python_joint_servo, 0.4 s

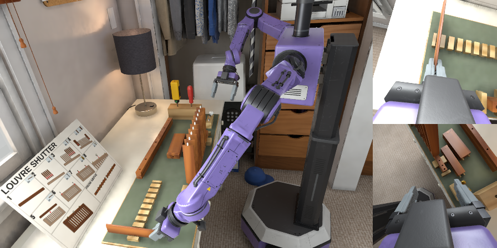R joints 114 28 61 124 -82 -29 20, 371 79 201, 7 64 -77, 99 -12 -1, 94. L joints 139 81 -25 55 38 -37 -85, 368 796 42, 63 14 -76, 23 -97 1, 7. Torso joints 764. Base. Camera 5 1208 746, 40 -77 -50, -91 -41 -9
right.servo_j([1.987, 0.484, 1.071, 2.166, -1.426, -0.511, 0.343])
right.gripper.move(0.094)
left.servo_j([2.428, 1.421, -0.439, 0.956, 0.658, -0.640, -1.477])
left.gripper.move(0.007)
torso.move(0.764)
base.move(0.000, 0.000, 0.000)

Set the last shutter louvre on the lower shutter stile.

right.servo_j([1.987, 0.485, 1.071, 2.166, -1.426, -0.511, 0.342])
left.servo_j([2.504, 0.985, -0.807, 1.199, 0.783, -0.741, -1.209])
left.gripper.move(0.000)
